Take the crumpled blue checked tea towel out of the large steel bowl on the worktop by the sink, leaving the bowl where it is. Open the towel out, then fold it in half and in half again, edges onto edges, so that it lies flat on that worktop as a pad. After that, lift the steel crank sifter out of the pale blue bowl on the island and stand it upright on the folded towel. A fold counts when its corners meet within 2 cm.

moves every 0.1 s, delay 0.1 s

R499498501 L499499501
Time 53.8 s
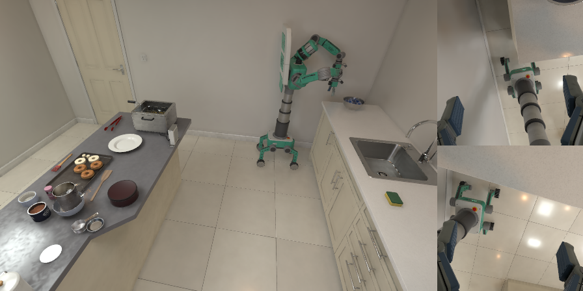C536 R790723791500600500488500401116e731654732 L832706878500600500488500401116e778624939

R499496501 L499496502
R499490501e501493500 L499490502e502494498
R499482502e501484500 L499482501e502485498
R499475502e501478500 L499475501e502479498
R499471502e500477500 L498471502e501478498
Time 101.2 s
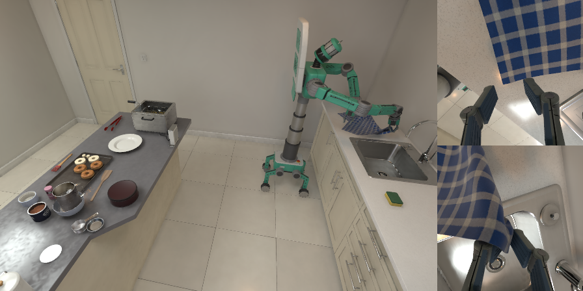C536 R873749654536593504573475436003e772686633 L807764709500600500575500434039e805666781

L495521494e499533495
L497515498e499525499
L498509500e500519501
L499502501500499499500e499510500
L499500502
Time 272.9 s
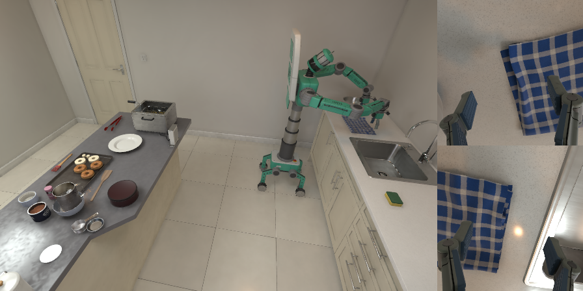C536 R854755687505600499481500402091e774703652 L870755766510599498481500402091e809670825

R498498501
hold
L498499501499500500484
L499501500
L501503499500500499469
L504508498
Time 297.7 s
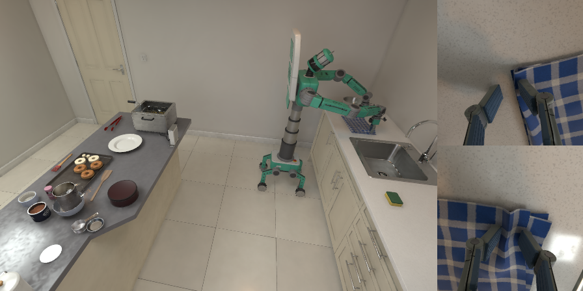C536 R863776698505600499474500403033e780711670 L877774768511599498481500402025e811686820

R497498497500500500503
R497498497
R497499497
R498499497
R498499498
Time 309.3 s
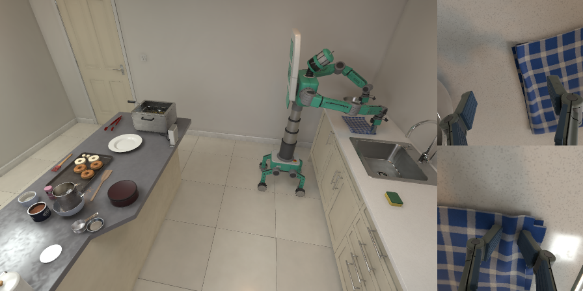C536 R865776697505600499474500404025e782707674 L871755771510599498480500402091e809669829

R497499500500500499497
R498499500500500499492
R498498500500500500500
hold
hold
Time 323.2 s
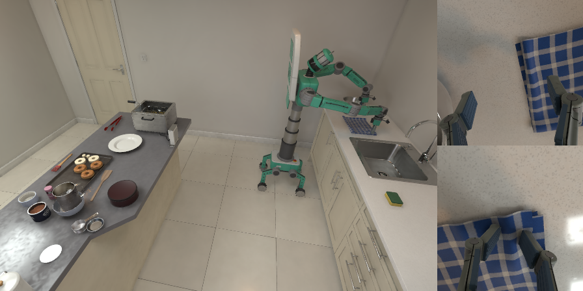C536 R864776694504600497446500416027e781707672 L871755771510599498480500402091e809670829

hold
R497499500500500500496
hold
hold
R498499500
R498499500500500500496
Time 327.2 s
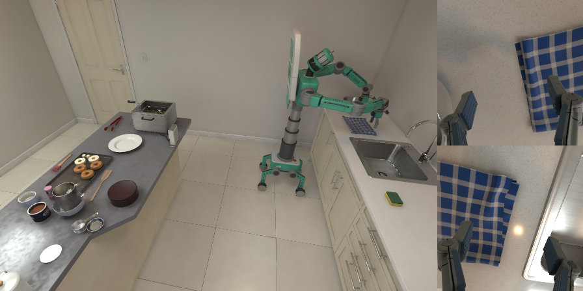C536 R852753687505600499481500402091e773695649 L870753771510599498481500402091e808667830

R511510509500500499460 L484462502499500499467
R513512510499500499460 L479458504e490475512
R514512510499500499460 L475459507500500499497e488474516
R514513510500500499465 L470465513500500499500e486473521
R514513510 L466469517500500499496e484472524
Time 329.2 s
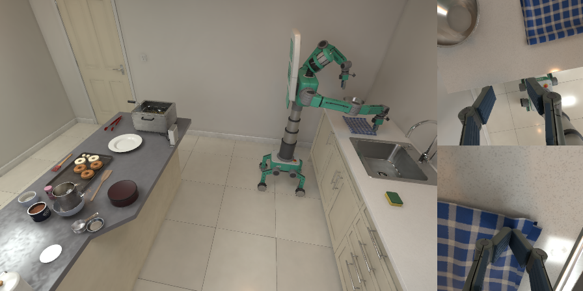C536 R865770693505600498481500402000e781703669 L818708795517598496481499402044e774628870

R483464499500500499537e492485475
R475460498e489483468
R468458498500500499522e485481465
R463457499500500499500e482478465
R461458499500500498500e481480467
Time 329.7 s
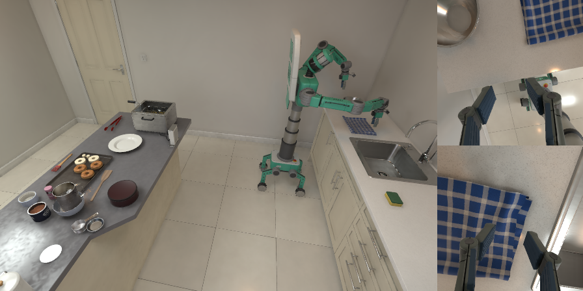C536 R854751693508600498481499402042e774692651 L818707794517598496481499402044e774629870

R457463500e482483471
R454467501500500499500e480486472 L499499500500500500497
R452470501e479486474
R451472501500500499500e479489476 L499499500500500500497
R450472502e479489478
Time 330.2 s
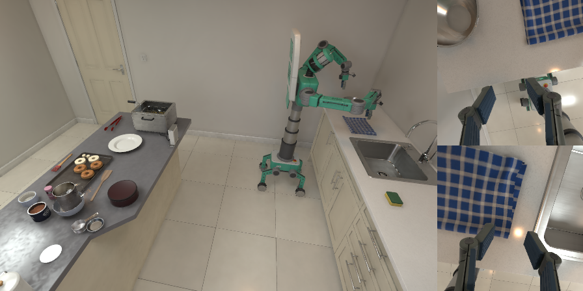C536 R832734693512599497481500402042e762684635 L818708794517599496481499402044e775629870

R450472502500500499500e479487481
R450472502e479486483 L498499500
R450472502500500500500e480487485
R450472502500500499500e480488486
R451473502e480488487
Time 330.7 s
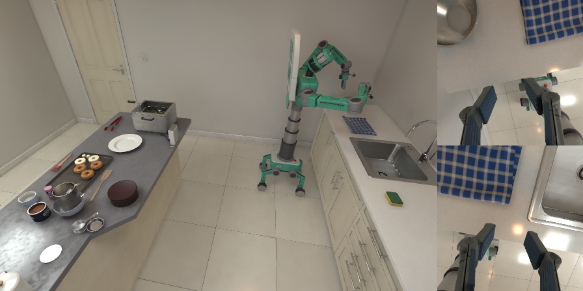C536 R806720693515599497481500402042e750677625 L818707794517598496481499402041e775629870

R452474502499500499500e482488490
R456475502e484488492
R466480502500500500500e488491495
R478486502
R489493502
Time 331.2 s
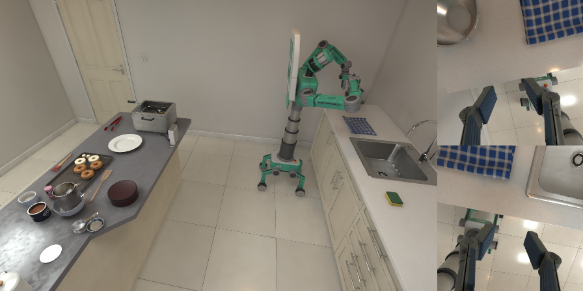C536 R785708694518598497481500402042e741671620 L818707794517598496481499402041e775629870

R496497501
hold
hold
hold
B499497495
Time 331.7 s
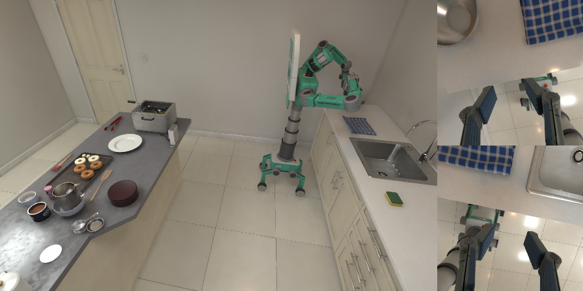C536 R783707694517598497481500402042e741671620 L818708794517598496481499402041e775629870

B497491485
B495484474
B493478464
B491472454
B489467444
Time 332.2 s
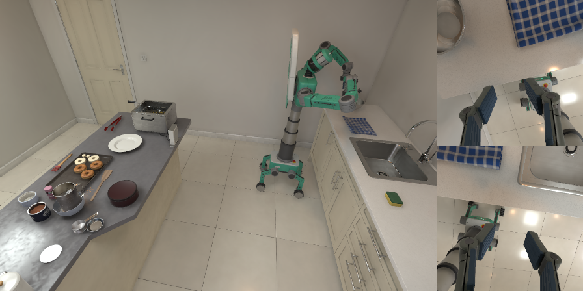C536 R773707682516599495473499404042e720671608 L817708779516598494473499404041e780628853

B487463436
B485460430
L498498501 B484458425
B483456421
B482454419
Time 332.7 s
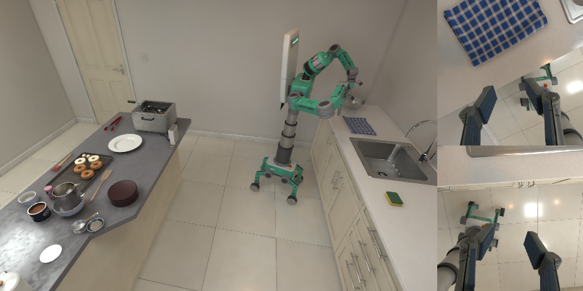C536 R737708648515599491450500414042e666671591 L803707731515599491450499414041e787628812

B482453418
B482453418
B483454421
B484456425
B485460431
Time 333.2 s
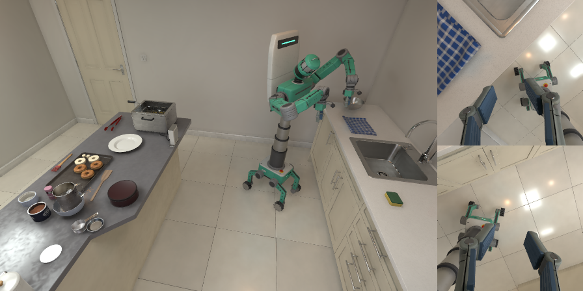C536 R686708622512598487427500432042e602671588 L773707682511599487427500432041e782629765

B486464437
B488469445
B491474454
B493480464
B495485475
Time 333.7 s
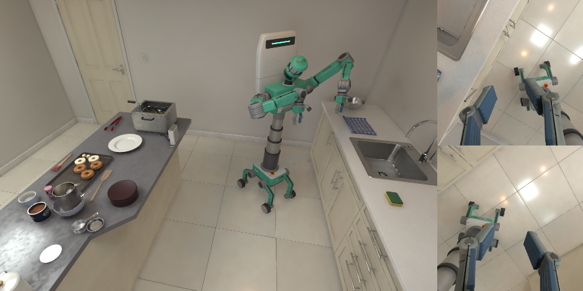C536 R646707613509598485414500448042e562671596 L744707655509598485414500448041e772629737

B498491486
B501496494
B505498495
L502499501500500500500 B510496490
L500499500 B516493484
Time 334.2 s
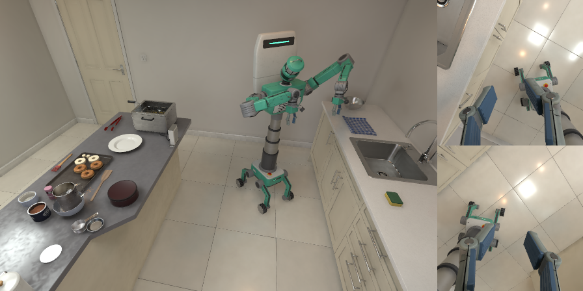C536 R639707612508598485412500452042e555671597 L739707649508598484412499452041e770629729

B521490478
B527487472
B532485466
B537483461
B541480455
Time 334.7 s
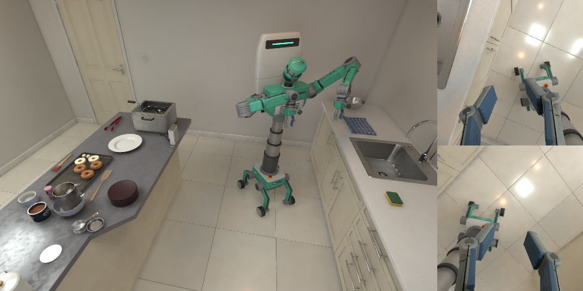C536 R629707598506598484408500461042e542671591 L732708625506598484408500461041e770628698

B546478450
B550476446
B553474442
B557472438
B560470435
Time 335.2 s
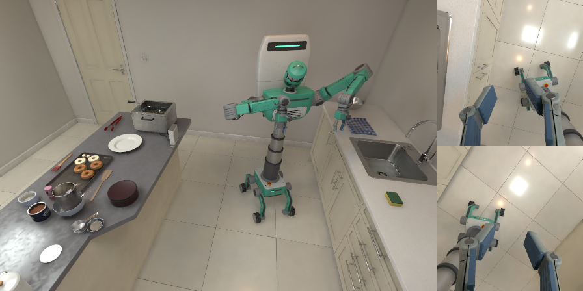C536 R606707575503598483402500480042e517671585 L712708581503599483402499480041e763628643

B562468433
B564467430
B566466428
B567466427
B567465426
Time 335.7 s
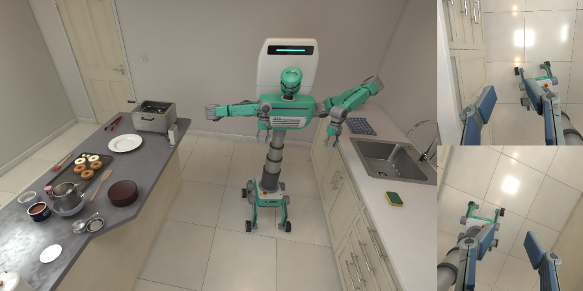C536 R569707551499598483400500505042e485671584 L673708531499599483400500505041e737628578

B568465425
B567465426
B567466427
B566466428
B564467430
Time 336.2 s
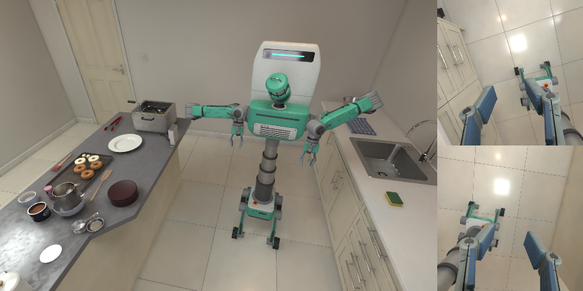C536 R524707538494599484405500532042e453671591 L619708490494599484405500532041e694628518

B562468432
B559470435
B557472438
B553474442
B550475445
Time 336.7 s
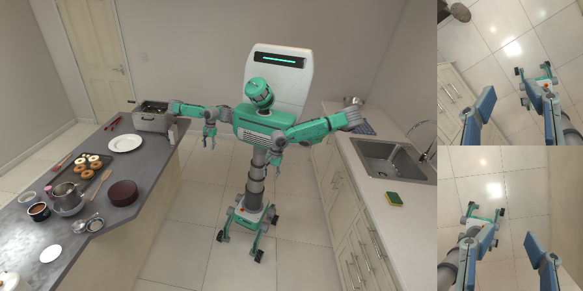C536 R483707536491599485416500554042e427671604 L563708467491599486415500553041e645629477

B546477450
B542480455
B537482460
B532485465
B527487471
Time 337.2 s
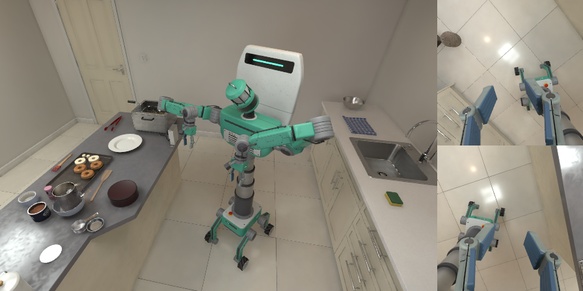C536 R453708541489599487426500567042e411671617 L521708460489599487426500567041e606629457

B522490476
R504498500500500501500 B517493482
B511496488
B505498495
B504500496
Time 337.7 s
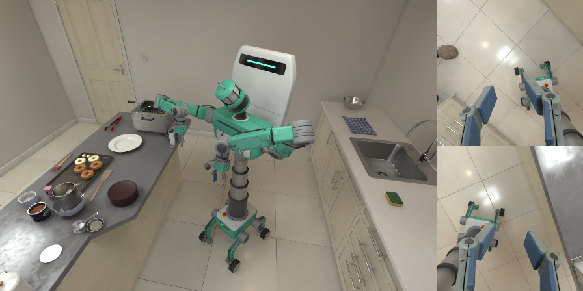C536 R442708545487598488431500572042e406671621 L504708459488599488431500572041e592629450

B508503491
B516506482
B524509473
B532511465
B540513458
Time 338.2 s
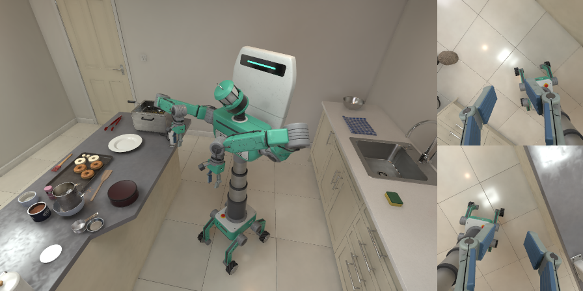C536 R438707544486598489435500576042e406671623 L494707454487598489435500576041e577629438

B547515451
B552516444
B557517438
B561519434
B565520430
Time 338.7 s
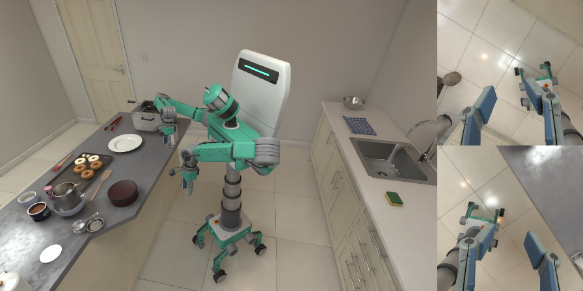C536 R420707543484598492452500587042e405671627 L458707443485598492451500587041e534629410

B568520427
B570520425
B570521424
B570521425
B570520426
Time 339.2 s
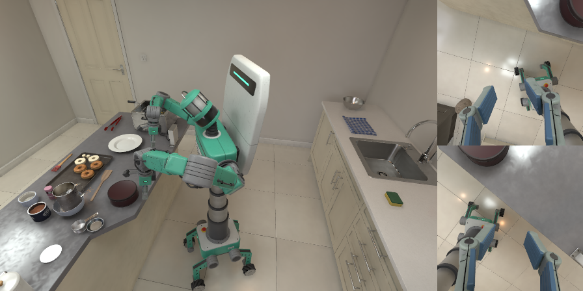C536 R397707546483598496477499597042e405671632 L406708440483599496477499597041e470629389

B567520428
B564519431
B560518435
B556517440
B550516446
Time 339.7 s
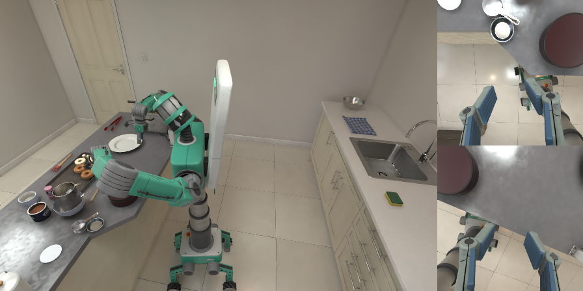C536 R376707555482598501502500600042e406671637 L359708451483599501502500600041e410628385

B544514452
B537512459
B530510467
B523508475
B515505484
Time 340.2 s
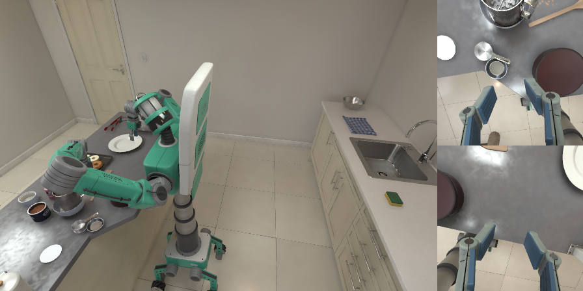C536 R365708564483598503517500599042e407671639 L332708463483599503517500599041e376628389

B507503492
hold
hold
hold
hold
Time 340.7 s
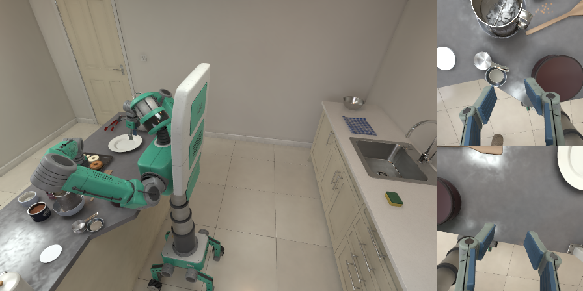C536 R365707565483598504519500598042e407671639 L329707465483598504519500598041e372629389

hold
hold
hold
L495500498502500499500
L485503496504500497500
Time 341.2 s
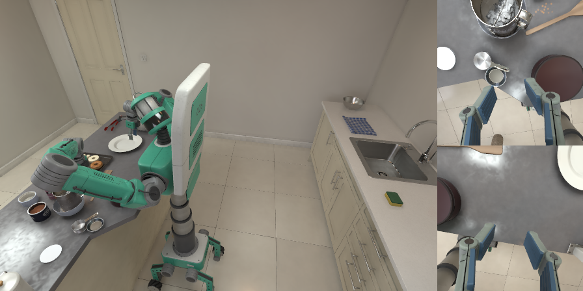C536 R364707565483598504519500598042e407671639 L329707465483599504519499598041e372629389

L473506493507501494500
L463509491510501492500
L457510489512501491500e474536486
L454511489512501491500e474538490
L455513490512502492500e474536497
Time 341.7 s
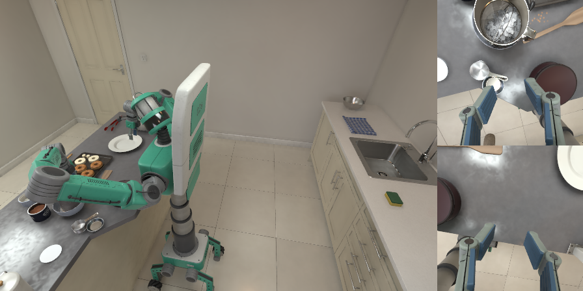C536 R364707565483598504519500598042e407671639 L311712461496598520519481596041e361644383

L457515492511501493500e475534503
L463520496508501495500
L469524500504500497500
L479521503502500500500
L488514503
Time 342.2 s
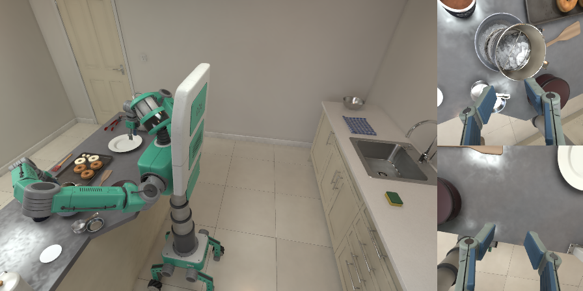C536 R364707565483598504519500598042e407671639 L290723459508594533518466592041e350658387

L496506502500500501500
hold
hold
hold
hold
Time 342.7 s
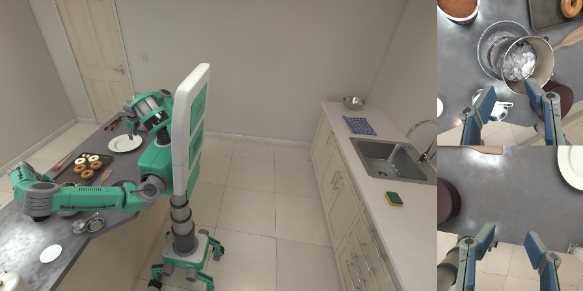C536 R364707565483598504519500598042e407671639 L288726459507594534518466592041e349659388

hold
hold
L501498501
hold
hold
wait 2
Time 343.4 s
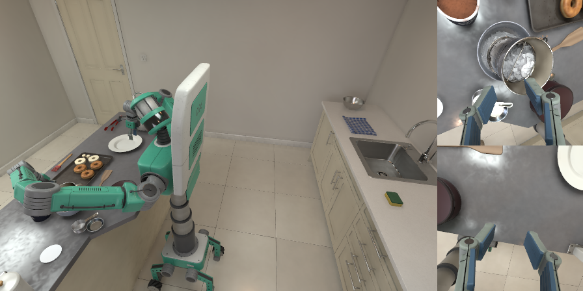C536 R364707565483598504519500598042e407671639 L288726460507594534518466592041e349659388

hold
hold
hold
hold
hold
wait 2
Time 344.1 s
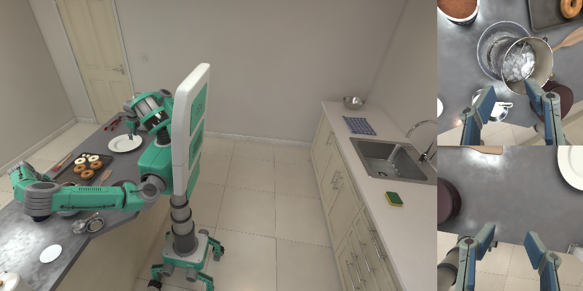C536 R364707565483598504519500598042e407671639 L288726460507594534518466592041e349659388

L502502499
L502506499
L502511499
L502515499
L502519499
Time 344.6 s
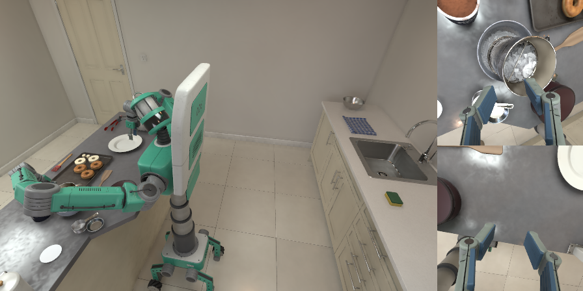C536 R364707565483598504519500598042e407671639 L288729459507594534518466592041e349660388

L502520499
L502519499e494513501
L502517500
L502513500
L502508499
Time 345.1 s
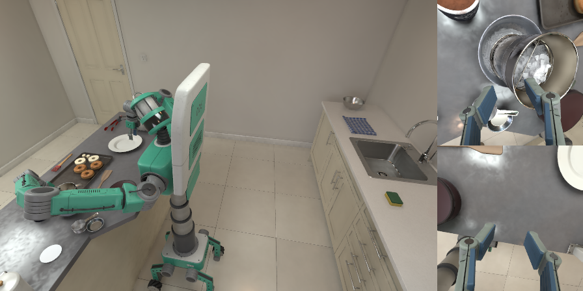C536 R364707565483598504519500598042e407671639 L289740459507594534518466592041e347665387

L501503499
hold
hold
L502498500500500500460
hold
L501498500
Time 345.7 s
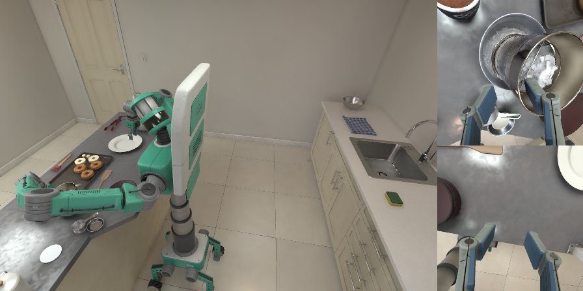C536 R364707565483598504519500598042e407671639 L289742459507594534518466592041e347665387

L501498500
hold
hold
hold
hold
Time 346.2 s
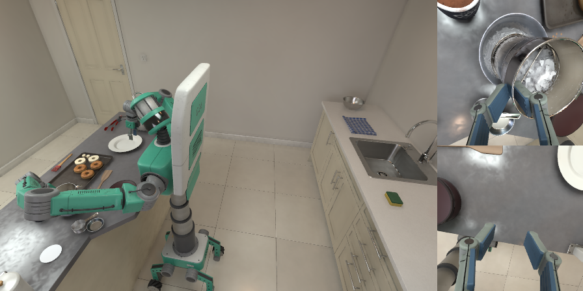C536 R364707565483598504519500598042e407671639 L289742459507594533518466592006e347665388

hold
L501492500
L501486500
L501476500
L502468500
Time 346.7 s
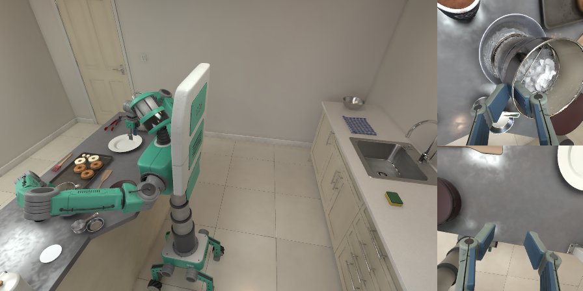C536 R364708565483598504519500598042e407671639 L289739459507594533518466592006e348663388

L502460500
L502459500e504490501
L504460500
L508463499
L519466500
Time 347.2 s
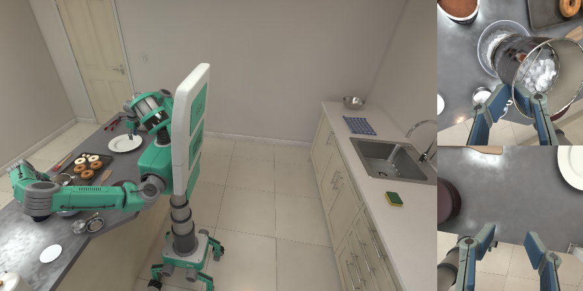C536 R364707565483598504519500598042e407671639 L289720459507594533519466592006e352655387

L532471500
L545475500e519488480
L552478500
L553480500
L549482500
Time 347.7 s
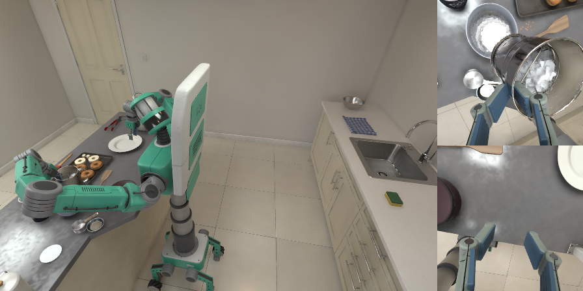C536 R364707565483598504519500598042e407671639 L309707459506594533518466592006e363647376

L537485500
L525490500e507499492
L512494501
L504497501
L501498500
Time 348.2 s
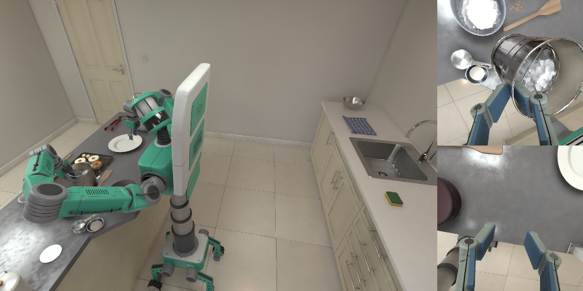C536 R364707565483598504519500598042e407671639 L323702459507594533518466592006e368645372

hold
hold
hold
L501498500501500500500
hold
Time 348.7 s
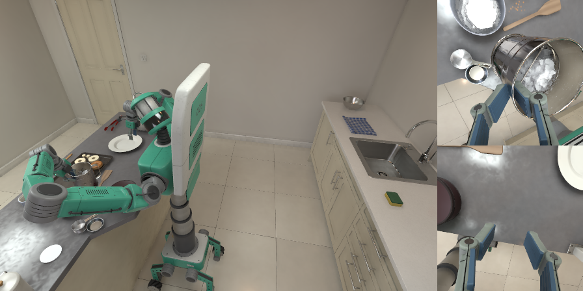C536 R364707565483598504519500598042e407671639 L323702459507594533518466592006e368645372

hold
L502497500
L502497500501500500500
hold
hold
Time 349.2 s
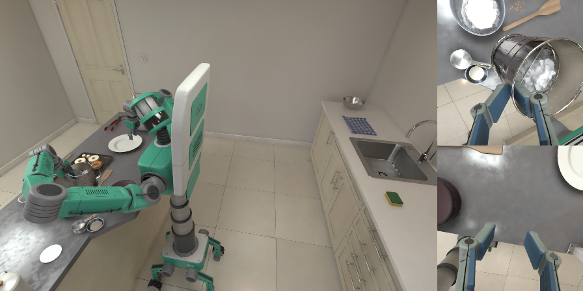C536 R364707565483598504519500598042e407671639 L323702459507594533518466592006e368645372

hold
B498499502
B492497509
B484494517
B477490525
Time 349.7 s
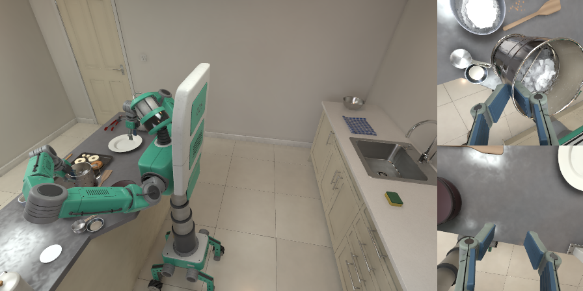C536 R364708564483598503518500598042e406671638 L325703458507594534517466592006e375645371

B470486533
B463483540
B457481547
B452478554
B447476559
